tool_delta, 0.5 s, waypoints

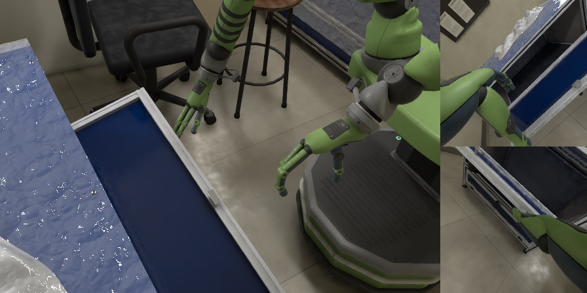R -12 1086 1044, 0 100 1, -63 1 -77, 24, tips 62 122 85, 28 160 114, 7 162 131. L 218 727 545, -6 98 -19, 94 12 32, 109, tips 15 19 144, 23 -104 144, 6 -106 144. Camera 1574, 4 76 65, 100 -5 0

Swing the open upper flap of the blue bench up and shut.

R475574377484500501511t500500500i499502497m492518480 L542440518525476531487t499496501i500508500m500510500
